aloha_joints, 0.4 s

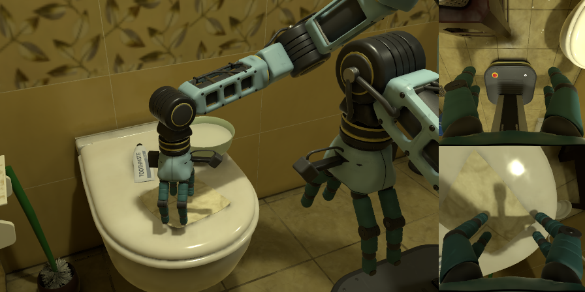R joints 20 42 -26 79 47 -83 -49, 468 -365 39, 1 2 -100, 49 87 2, 75, tips 18 -46 131, 19 45 131, -19 45 131, -19 -45 131. L joints 50 12 -65 111 56 -115 173, 348 -12 232, 0 0 -100, 0 -100 0, 112, tips 19 66 131, 19 -66 131, -19 -66 131, -19 66 131. Torso joints 443. Camera 677 314 629, -34 -77 -54, -91 41 0
[0.878, 0.202, -1.127, 1.941, 0.977, -2.010, 3.014, 1.00, 0.019, 0.066, 0.131, 0.019, -0.066, 0.131, -0.019, -0.066, 0.131, -0.019, 0.066, 0.131, 0.344, 0.732, -0.458, 1.385, 0.817, -1.447, -0.863, 0.67, 0.018, -0.046, 0.131, 0.019, 0.045, 0.131, -0.019, 0.045, 0.131, -0.019, -0.045, 0.131, 0.443]

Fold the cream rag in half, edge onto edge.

[0.878, 0.202, -1.127, 1.941, 0.977, -2.010, 3.014, 1.00, 0.019, 0.066, 0.131, 0.019, -0.066, 0.131, -0.019, -0.066, 0.131, -0.019, 0.066, 0.131, 0.331, 0.813, -0.456, 1.456, 0.875, -1.477, -1.032, 0.38, 0.018, -0.028, 0.131, 0.019, 0.028, 0.131, -0.019, 0.029, 0.131, -0.019, -0.030, 0.131, 0.443]
